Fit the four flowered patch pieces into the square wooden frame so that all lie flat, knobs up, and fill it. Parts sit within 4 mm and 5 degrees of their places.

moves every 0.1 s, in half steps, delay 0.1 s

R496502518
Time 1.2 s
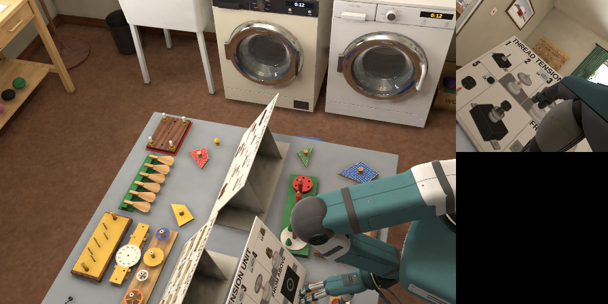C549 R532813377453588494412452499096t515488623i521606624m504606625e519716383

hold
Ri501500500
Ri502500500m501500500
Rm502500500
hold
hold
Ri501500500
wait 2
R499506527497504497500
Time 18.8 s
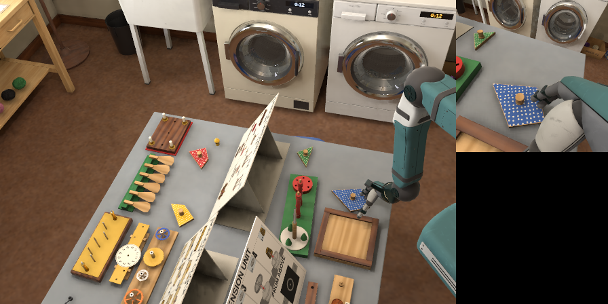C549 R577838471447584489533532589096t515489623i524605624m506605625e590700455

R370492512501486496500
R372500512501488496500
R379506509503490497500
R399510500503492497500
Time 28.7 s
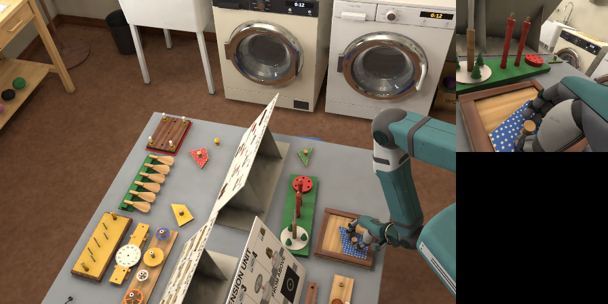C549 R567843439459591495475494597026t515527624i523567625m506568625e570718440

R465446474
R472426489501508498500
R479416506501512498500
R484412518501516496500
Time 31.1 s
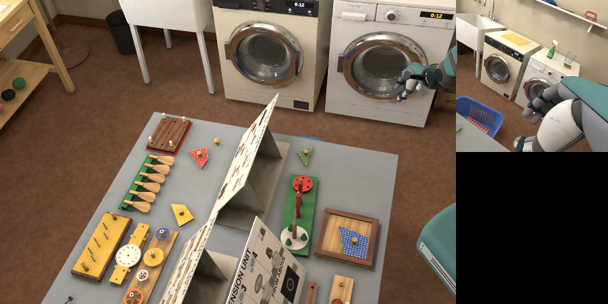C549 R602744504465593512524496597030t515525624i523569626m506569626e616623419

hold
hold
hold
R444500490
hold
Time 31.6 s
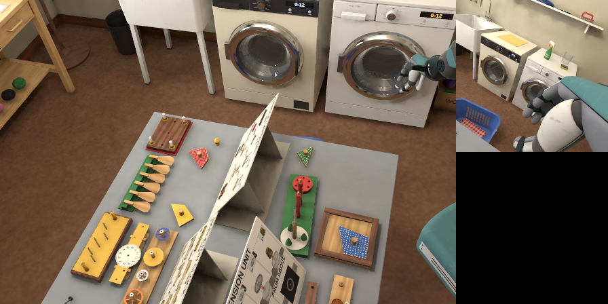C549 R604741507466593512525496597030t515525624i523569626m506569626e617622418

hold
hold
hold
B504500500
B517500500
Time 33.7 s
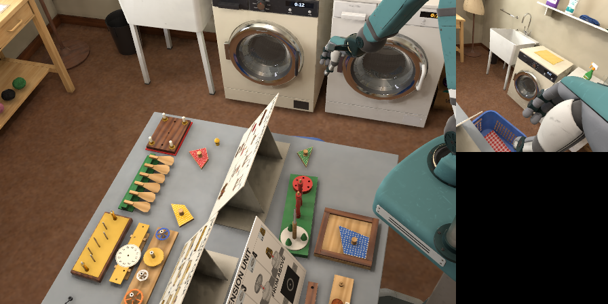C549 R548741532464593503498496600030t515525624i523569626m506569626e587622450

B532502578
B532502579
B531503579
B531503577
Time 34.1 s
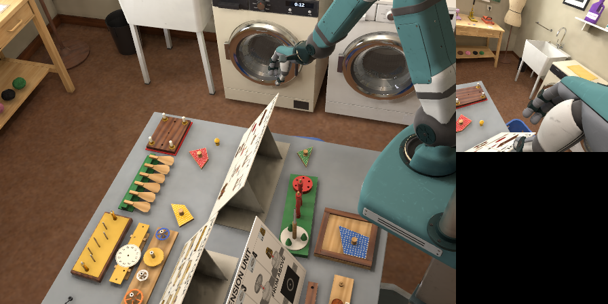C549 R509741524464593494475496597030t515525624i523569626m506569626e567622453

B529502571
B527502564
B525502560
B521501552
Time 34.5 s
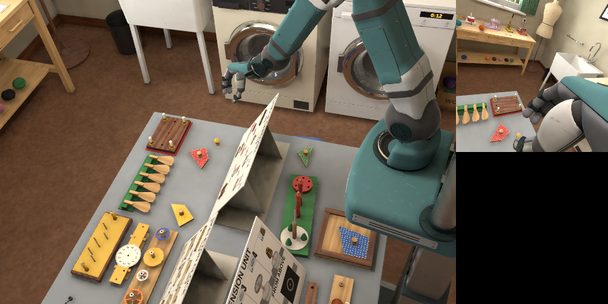C549 R476741508466593486454496589030t515525624i523569626m506569626e547622451

B517501543
B514501535
R473500455 B510501525
B505501513
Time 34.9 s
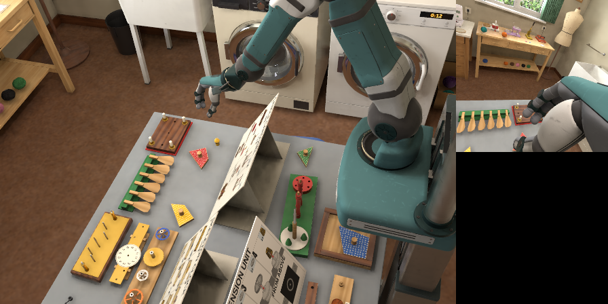C549 R459741496468593482444496583030t515525624i523569626m506569626e536622448

R475500456
hold
hold
hold
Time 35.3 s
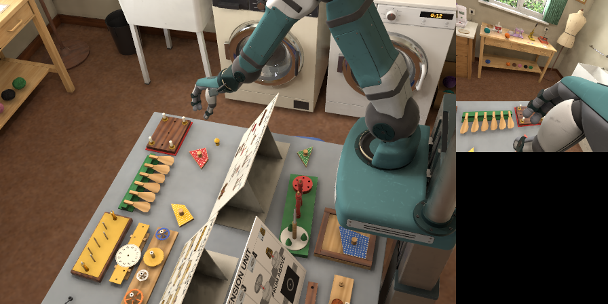C549 R458740495468593482443496582030t515525624i523569626m506569626e534622447

R469504454
hold
hold
hold
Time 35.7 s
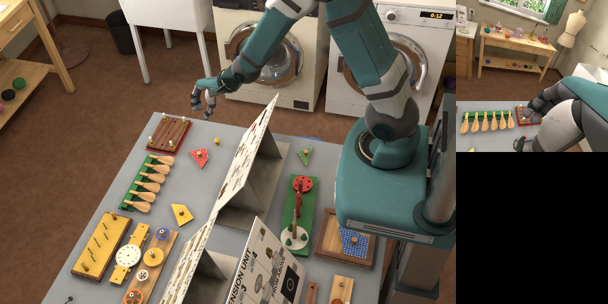C549 R458741495468593482443496582030t515525624i523569626m506569626e534622447

hold
B500500500
R471510455e494512506
R471522453e494526506
R471538453e494540506
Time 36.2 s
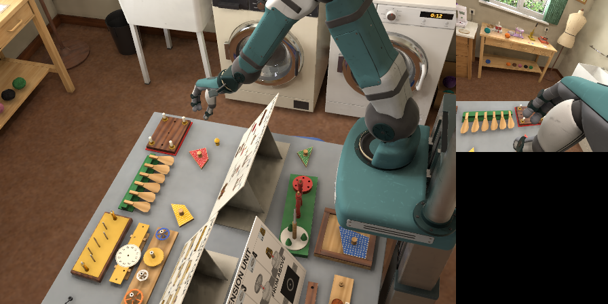C549 R458741494468593482443496582030t515525624i523569626m506569626e534623447

R471550455e491548510
R471552455e489550509
R473548455e491548508
R473542455e494546504
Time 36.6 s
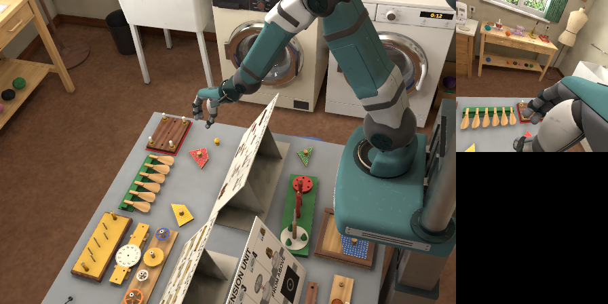C549 R457751494468593482443496582030t515525624i523569626m506569626e533632448

R473540455e496546505
R473542455e494546504
R473544455e494546506
R472538457e497544503
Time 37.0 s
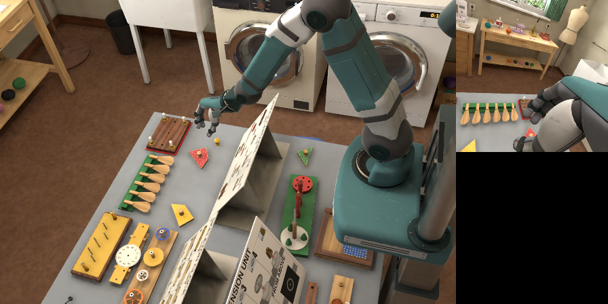C549 R458760494468593482443496582030t515525624i523569626m506569626e533641448

R472526457e504538499
R473512455
hold
hold
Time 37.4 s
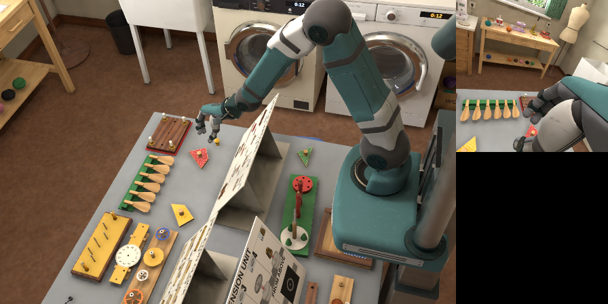C549 R457766494468593482443496582030t515525624i523569626m506569626e534647447

hold
hold
R474528470503504499500
R474554483503506497500
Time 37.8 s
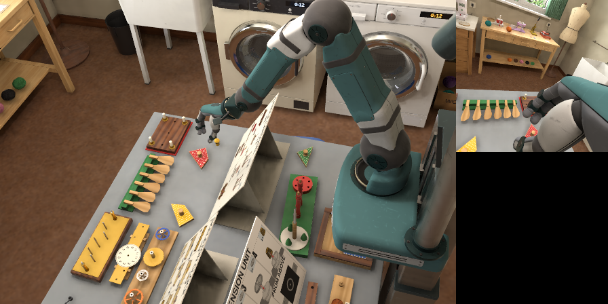C549 R457766494468593482443496582030t515525624i523569626m506569626e534647447

R463574498503508497500
R453584514505508497500
R451588526506508496500
R451588534504508495500
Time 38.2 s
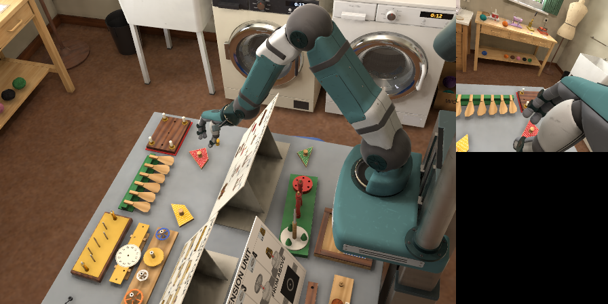C549 R455780501469594484445496584030t515524624i523569626m506569626e524656456

R452584537504508495500
R451582539506508496500
R452580537
R453578535506508496500
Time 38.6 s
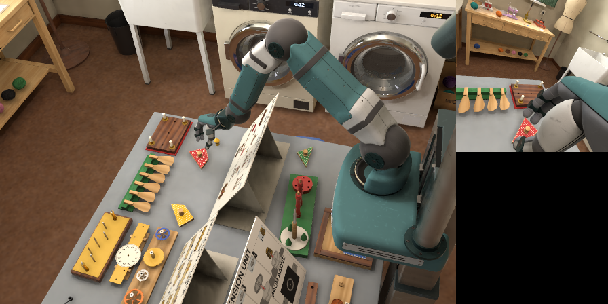C549 R450798516471595486448497586030t515524624i523569626m506569626e514673468

R451580539
R452582543506506496500
R453582539506506496500
R454582537
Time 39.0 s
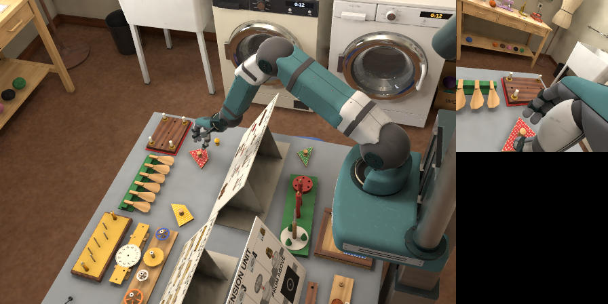C549 R444816531473595488450497587030t515524624i523569626m506569626e509692477

R457584534505506497500
R460584527
R467572512505504497500
R474554496
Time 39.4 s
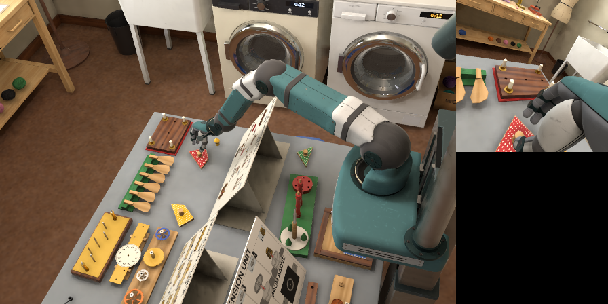C549 R440834543474596489452497588030t515524624i523569626m506569626e507714483

R476526484
R478508476
hold
hold
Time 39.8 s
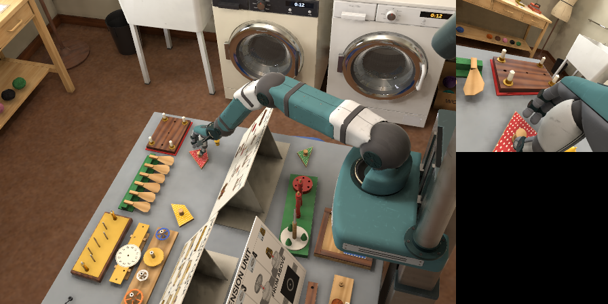C549 R439841546474596490452497588030t515524624i523569626m506569626e507723484

R475514475
R473526472t500505500i500495499m500495500
R476532471t501504499i500496499m500498499
R477526473t500504500i500496500m500496500
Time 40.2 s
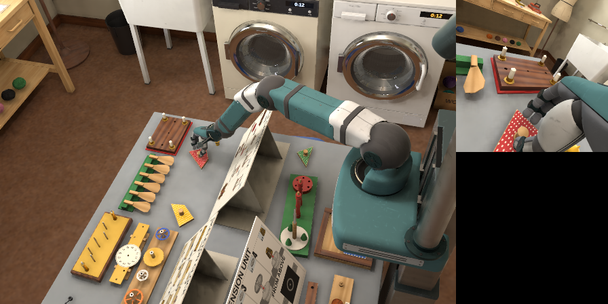C549 R438844546474596490452496588028t515525624i523568626m506568626e507726484

R479516474t500502500i500498500m500498500
Ri500499500
Rt500503499i500498499m500498499
Rt500504500i500495500m500495500
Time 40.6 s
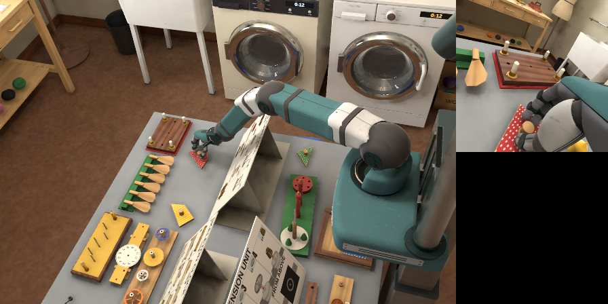C549 R438847546474596490452496588020t515529624i523564625m506565625e508730483

hold
Rm500496500
Rt500503500i500497500m500497500
Rm500498499
Rt500504499i500498499m500498499
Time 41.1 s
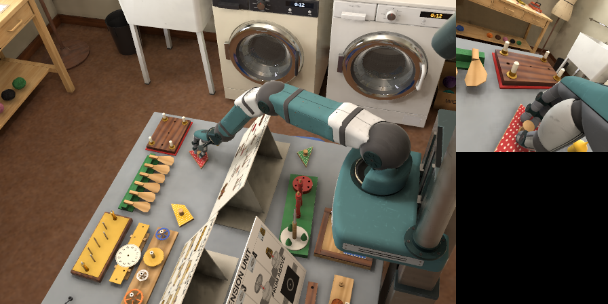C549 R438847546474596490452496588011t515533624i523559625m506559625e508730484

hold
Rt500505498i500497499m500497499
Rt500504499
hold
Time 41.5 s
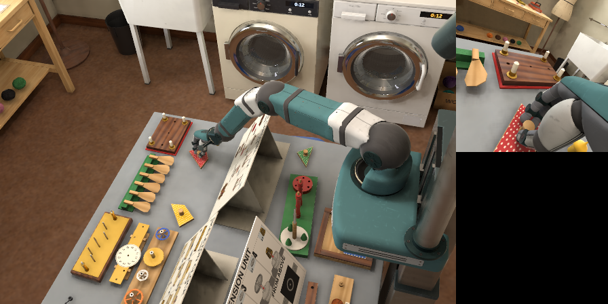C549 R438847546474596490452496588009t515534624i524558625m506559625e508730484

hold
R478488472
R478472472
R478460472506498496500
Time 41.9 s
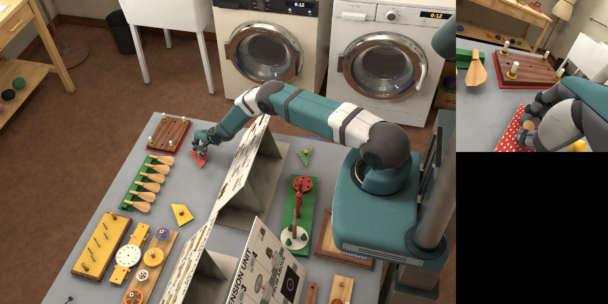C549 R438846546474596490452496588009t515534624i524557625m506558625e507729484

R477452473511492493500
R475456473513492494500
R476468471510494495500
R476484471
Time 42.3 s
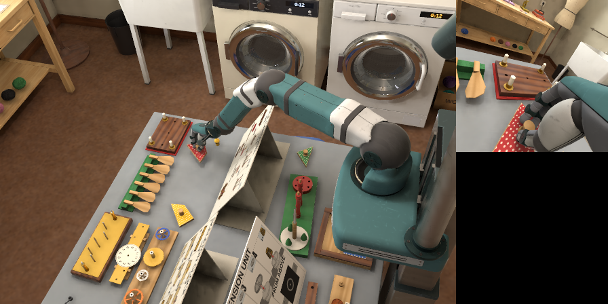C549 R438837546476597493447493585009t515534624i524557625m506558625e507719484

R477494473503500497500
hold
hold
R486486472501504498500
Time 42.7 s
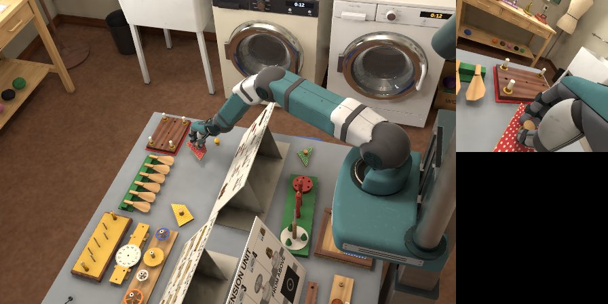C549 R438835546477597495445492583009t515534624i524557625m506558625e507717483

R495470471
R503458472503506499500
R509450472
R516438470501506496500
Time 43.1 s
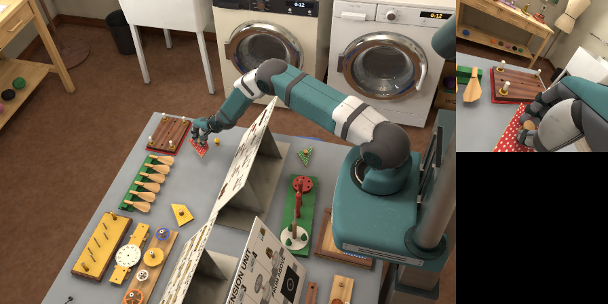C549 R442829546477597495447492584009t515534624i524557625m506558625e508710484

R523428470501508496500
R531418470501510496500
R537414470501510496500
R541412471501512496500
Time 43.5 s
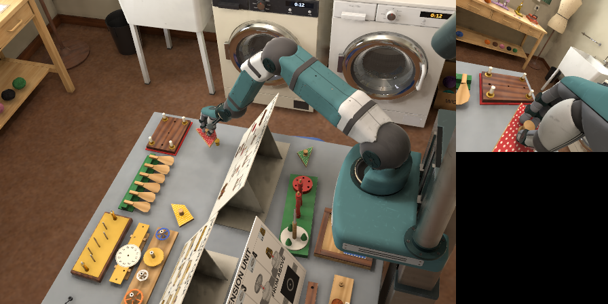C549 R452814545477597496450492586008t515534624i524557625m506558625e514692483

R544414470499512496500
R545416471499512496500
R548418470501514496500t501505499i499499500
R552422471501514496500
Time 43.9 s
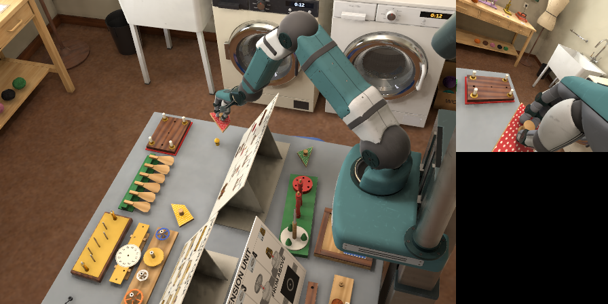C549 R468795545477597497456492589008t515534624i524557625m506558625e525672478

R556428472499516496500
R560434471499516496500
R566440471499518496500
R570450473499520496500
